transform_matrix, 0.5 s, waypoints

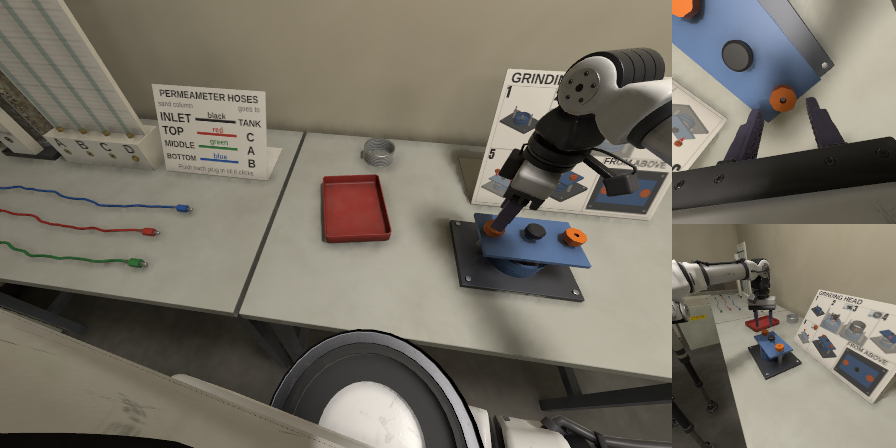R 620 -179 137, 0 0 -100, -93 36 0, 50. Base. Camera 242 22 490, 59 18 -78, 29 -96 0
matrix: -0.358 -0.934 -0.002 0.620 -0.934 0.358 -0.002 -0.179 0.002 0.001 -1.000 0.137; gripper: 0.050
base: 0.000 0.000 0.000

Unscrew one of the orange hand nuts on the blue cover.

matrix: -0.495 -0.869 -0.005 0.621 -0.869 0.495 0.000 -0.179 0.002 0.004 -1.000 0.095
